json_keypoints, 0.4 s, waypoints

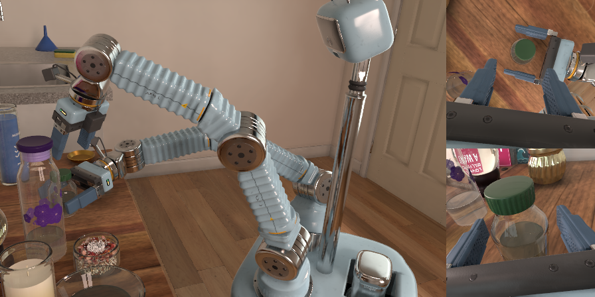R 544 442 823, 23 96 -18, 97 -23 -1, 93. L 497 439 960, 43 -6 -90, -14 -99 0, 64. Camera -99 1082 1303, 34 -87 -37, -92 -38 6
{"right": {"points": [517.0, 327.2, 844.0, 488.9, 455.2, 823.2, 599.3, 429.1, 822.7]}, "left": {"points": [444.9, 446.5, 1067.8, 491.2, 397.6, 960.0, 502.7, 480.5, 959.9]}}

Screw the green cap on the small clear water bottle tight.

{"right": {"points": [516.6, 327.8, 844.8, 522.2, 447.8, 823.1, 565.5, 437.5, 823.2]}, "left": {"points": [445.2, 446.3, 1067.7, 491.5, 397.5, 959.9, 503.1, 480.3, 959.7]}}
